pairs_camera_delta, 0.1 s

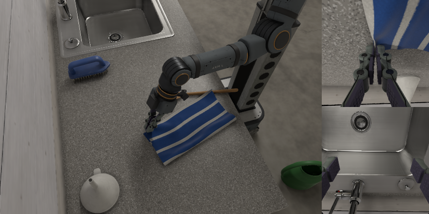R -236 -511 1059, 1 55 84, 28 80 -53, 106. L -37 64 836, -35 71 60, 53 69 -50, 2. Camera 765, 0 -55 -84

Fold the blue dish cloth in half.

R: position x=-1 y=+0 z=+0 rotation rx=+0.0 ry=-0.1 rz=+0.1 grip=+1 | L: position x=-4 y=+8 z=-5 rotation rx=+4.9 ry=+4.1 rz=-4.5 grip=-2
